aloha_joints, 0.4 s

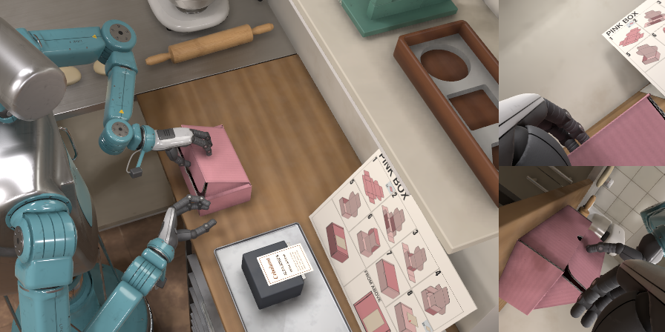R joints -22 39 -15 134 -138 6 82, 393 -164 1027, 100 1 -10, 0 100 10, 29, tips 15 25 124, 22 69 125, 4 69 125. L joints 73 19 -102 127 -3 -102 105, 427 0 1029, 48 -14 -87, -87 0 -49, 46, tips 15 -16 124, 21 -77 126, 4 -78 125. Torso joints 381. Base. Camera 133 -862 2353, 26 50 -83, 92 -38 6
[1.271, 0.330, -1.775, 2.220, -0.051, -1.776, 1.833, 0.48, 0.015, -0.016, 0.124, 0.021, -0.077, 0.126, 0.004, -0.078, 0.125, -0.380, 0.679, -0.256, 2.346, -2.408, 0.108, 1.428, 0.30, 0.015, 0.025, 0.124, 0.022, 0.069, 0.125, 0.004, 0.069, 0.125, 0.381, 0.000, 0.000, 0.000]

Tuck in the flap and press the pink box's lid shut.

[1.232, 0.314, -1.865, 2.197, -0.214, -1.801, 1.866, 0.45, 0.015, -0.018, 0.124, 0.021, -0.077, 0.126, 0.004, -0.076, 0.125, -0.379, 0.678, -0.256, 2.346, -2.408, 0.109, 1.428, 0.31, 0.015, 0.024, 0.125, 0.021, 0.069, 0.125, 0.004, 0.069, 0.126, 0.381, 0.000, 0.000, 0.000]
